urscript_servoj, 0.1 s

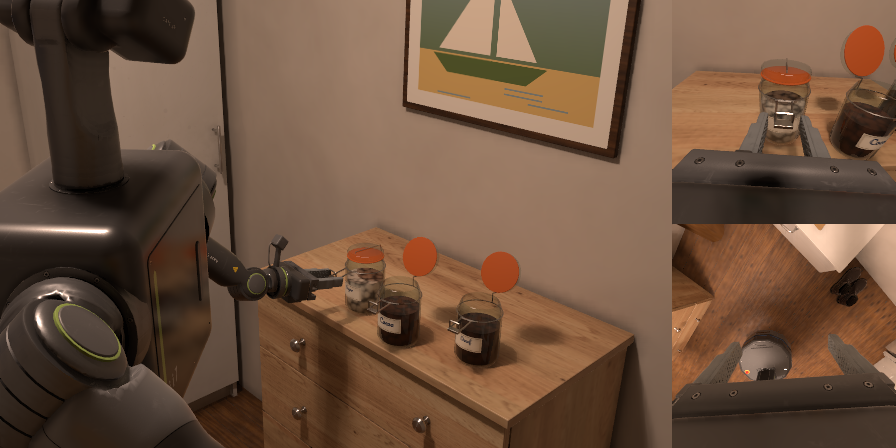R joints 48 11 67 13 -114 8, 641 -233 168, 0 0 -100, 0 -100 0, 110. L joints -43 57 84 -81 -35 157, 259 731 103, 77 61 -21, 62 -78 0, 39. Torso joints 936. Camera 360 -722 836, -6 92 -38, 100 6 0
servoj([0.8438, 0.1949, 1.1697, 0.2333, -1.9930, 0.1388]) # right
rq_move(0) # right
servoj([-0.7433, 1.0009, 1.4677, -1.4103, -0.6173, 2.7354]) # left
rq_move(164) # left
set_torso([0.936])

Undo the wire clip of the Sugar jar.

servoj([0.8432, 0.1956, 1.1709, 0.2339, -1.9934, 0.1388]) # right
servoj([-0.7499, 1.0097, 1.4729, -1.3942, -0.6079, 2.7331]) # left
rq_move(160) # left
